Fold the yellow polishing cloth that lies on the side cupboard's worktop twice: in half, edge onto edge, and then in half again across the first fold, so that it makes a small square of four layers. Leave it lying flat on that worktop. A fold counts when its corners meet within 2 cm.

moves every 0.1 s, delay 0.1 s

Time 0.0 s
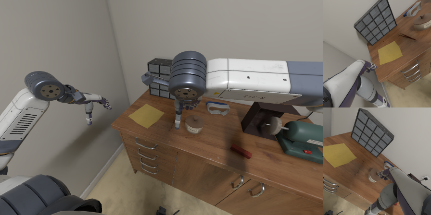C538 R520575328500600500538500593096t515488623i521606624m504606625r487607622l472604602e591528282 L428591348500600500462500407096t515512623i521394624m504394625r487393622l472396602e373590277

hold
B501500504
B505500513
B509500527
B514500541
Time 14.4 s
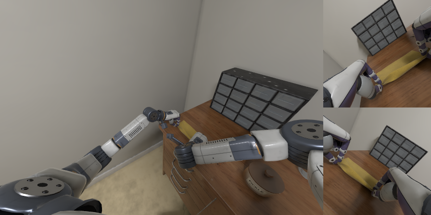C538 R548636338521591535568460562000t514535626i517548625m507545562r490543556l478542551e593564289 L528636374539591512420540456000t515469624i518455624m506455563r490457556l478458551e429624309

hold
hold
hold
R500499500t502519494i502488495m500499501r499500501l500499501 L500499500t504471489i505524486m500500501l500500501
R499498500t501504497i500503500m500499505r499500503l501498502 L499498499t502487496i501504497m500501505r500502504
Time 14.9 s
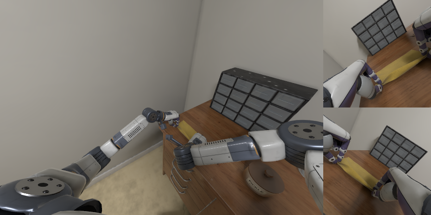C538 R548636338522591535568460562000t514535626i517548625m507545562r490543556l478542551e592565289 L528636374539591512420540456000t515468624i518455624m506455563r490457556l478458551e428624308

R498497499t501488499i498521502m500499507r500498507l501499505 L498497499t501505500i498480502m500499507r500503508l501501504
R497495498t501482498i498525501m500498509r500497508l501499505 L497496498t500513501i497474502m500501509r500502506l501502505
R496490498499500502500t501481499m500498505 L496490497499500501500t500516501i497472501m500501507
R495485498498499503500t500489499i499513499m500499504 L494485497498499503500t500510501i499484500r500500502
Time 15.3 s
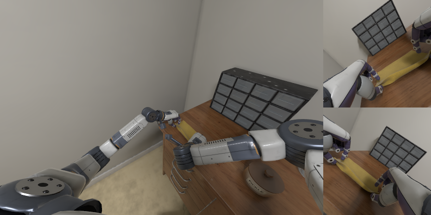C538 R547635337521591535568460562017t515524625i515568626m507543571r490541563l479540556e591564289 L527635373539591512420540456015t515475624i516435626m506456571r490460563l479460555e428624308

R496481500495491502500t500496500i500505499r500500502l500500502 L491483500498497503500i499494500r500500502l500500502
R498479504493482500500m500501502 L489485502498494503500r500500502
R500480509492476499500 L486486504498492504500t500499500i500501500r500500502l500500502
R500483514491473499500l500500501 L484484504498492504500
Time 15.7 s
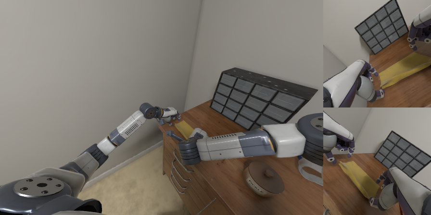C538 R545627338514594531558466575028t515517624i515576625m507543574r490540566l478540558e596557287 L523629374535593511421536450026t515481625i515425626m506457574r490460565l478460558e426621310

R499488518491471499500 L484483504497492504500
R498491522491471499500 L484483505497492504500l501501501
R498495525490471499500l501499501 L484483505498492504500
R498498527490471499500 L484483504498492503500
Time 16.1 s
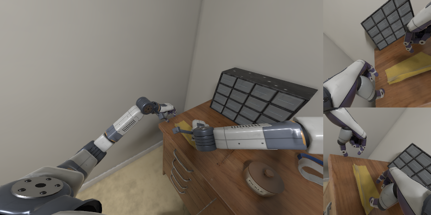C538 R544623345506597523523477594028t515517624i515576625m507543574r490540566l478540559e604547280 L516622376528595512425529440024t515480625i515426625m506457574r490460566l479461559e424619312

R497501528490470499500 L485482504498492503500
R497502526491471499500 L485482505498492503500
R497504523492472499500 L487482504498493503500
R498506519492474499500 L488483503498494503500
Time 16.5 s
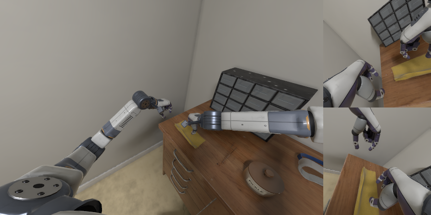C538 R543623355501599510483490598028t515517624i515576625m507543574r490540566l479539560e605542278 L510615377523597512431525432024t515480625i515426625m506457574r490460566l479461559e422615315

R498508514493477499500 L490485503499495503500
R499509510494480499500 L491486503499495502500
R499508505496486500500 L494490501499497502500
R500505502
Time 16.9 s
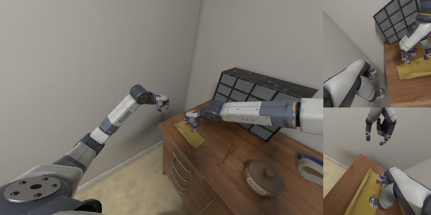C538 R543626360501600501455500589028t515517624i515576625m507543574r490540566l479539560e600540281 L506609378519597512436521426024t515480625i515426625m506457574r490460566l479461559e422612318

L500499500
hold
hold
hold
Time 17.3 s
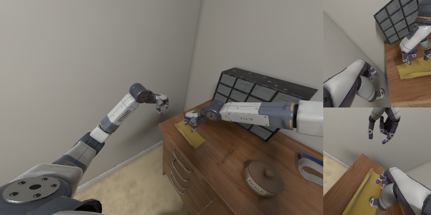C538 R543627360500600500452500588028t515517624i515576625m507543574r490540566l479539560e601542282 L505608378518598511436521426024t515480625i515426625m506457574r490460566l479461559e422611318

R500502500500499500500
R498509500
R495518500500498500500
R494524500500498500500
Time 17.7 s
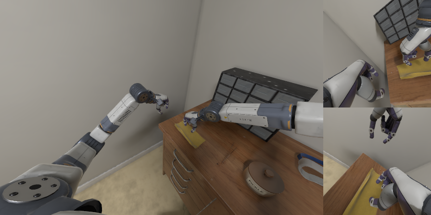C538 R542629360500600500451500587028t515517624i515576625m507543574r490540566l479539560e601543282 L505608378518598511436521426024t515480625i515426625m506457574r490460566l479461559e422611318

R496524501500498500500
R499519500e500517503
R500513500e502515501
R501509500e502510500
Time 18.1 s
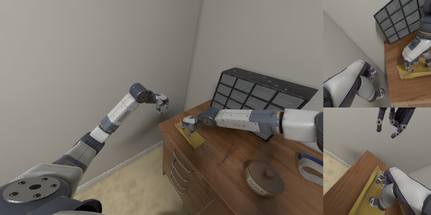C538 R541638360500600500449500586028t515517624i515576625m507543574r490540566l479539560e599549284 L505608378518598511436520426024t515480625i515426625m506457574r490460566l479461559e422611318

R500508499t500501500e500506501
Re500506501
R501508500
hold
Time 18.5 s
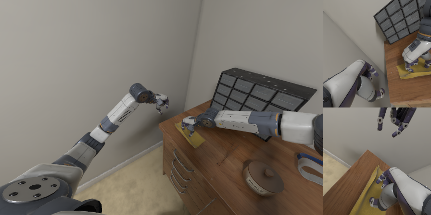C538 R541638361500600500449500586028t514516624i515576625m507543574r490540566l479539560e600552285 L505608379518598512436521426024t515480625i515426625m506457574r490460566l479461559e422611319

Ri500501501
Rt501502500
Rt500505500i500496500
Ri500495500
hold
Ri500495500
Rt500505500i500495500
Rt501500500i500494500
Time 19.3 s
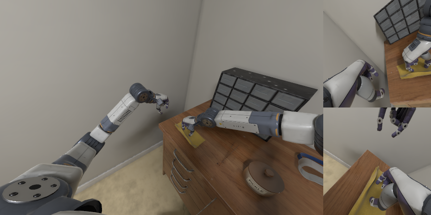C538 R540638361500600501449499586025t514518624i515572626m507543574r490540566l479539560e600552284 L505608379518598512436521426024t515480625i515426625m506457574r490460566l479461559e422611319

Ri500494500
Ri501493500
Ri501493500
Ri501492499
R502509498t500501500i501491499
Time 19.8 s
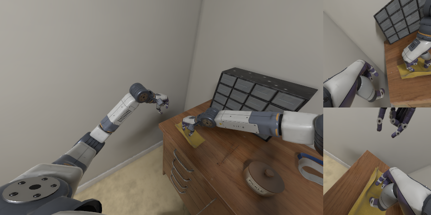C538 R540638361500600501449499586024t515517624i515568626m507543574r490540566l479539560e600552284 L505608378518598512436521426024t515480625i515426625m506457574r490460566l479461559e422611319

hold
Ri500494500
Ri500495500
Ri501494500
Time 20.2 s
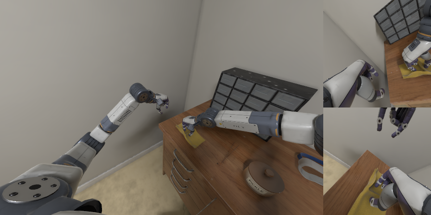C538 R540638361500600501449499586021t515517624i515562626m507543574r490540566l479539560e600552284 L505608378518598512436521426024t515480625i515426625m506457574r490460566l479461559e422611319

Ri501493499
Rt501508499i502492497
Rt502522496i504481492m500500498r500500498l500500498
Rt503533492i505474487m500500497r500500497
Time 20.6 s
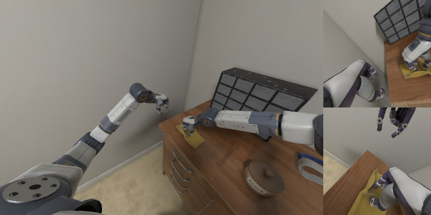C538 R541638361500600501449499586016t515518624i517554624m507543574r490540566l479539560e600552284 L505608378518598512436521426024t515480625i515426625m506457574r490460566l479461559e422611319

Rt503532490i504477487m500500497l501500497
R500505501t503524491i503483490m500500497r500500497
R500502501t503525491i503482490m500500497r500500497l501501497
R501500501i504481490m500500497
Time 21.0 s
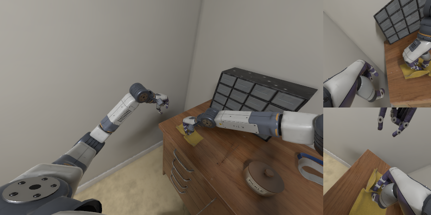C538 R541638361500600500449500586000t515531622i518545621m507544570r490540562l479539556e600552284 L505608378518598512436521426024t515480625i515426625m506457574r490460566l479461559e422611319

R501497501t503527490i504479489m500500497r500500497l500500498
R501492500t504528489i505477488m500500497l500500498
R500485500t504529488i505476487m500500497r500501497l500500498
R500484500t504531488i505476486m500500497l500501498
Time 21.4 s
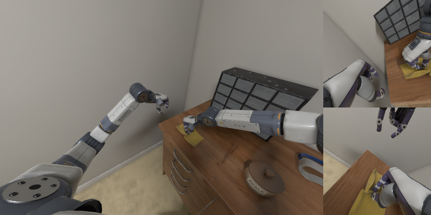C538 R541636360500600500449500586000t515529623i518543622m507544566r490540559l479540553e600551283 L505608378518598511436520426024t515480625i515426625m506457574r490460566l479461559e422611318

Rt504533487i505476485r500501498
Rt504536486i505476484m500501498r500501498l500501499
Rl500501499
Rm500501499r500501499
Rt504536485r499502499
R500498500
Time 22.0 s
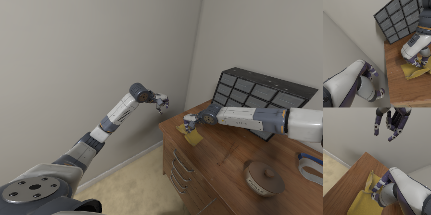C538 R541633360500600500449500586000t514529624i518542623m507545563r490542556l478542551e601549283 L505608378518598511436521426024t515480625i515426625m506457574r490460566l479461559e422611318

R500489500
R500480500
R500477500
R499481499
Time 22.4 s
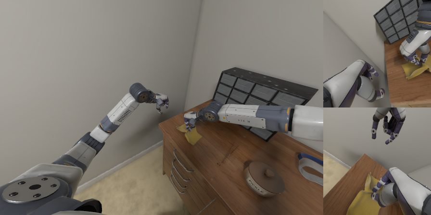C538 R541628360500600500449500586000t514529624i518543623m507545563r490543556l478542551e602547282 L505608378518598511436521426024t515480625i515426625m506457574r490460566l479461559e422611318

R500489500
hold
hold
R500500500
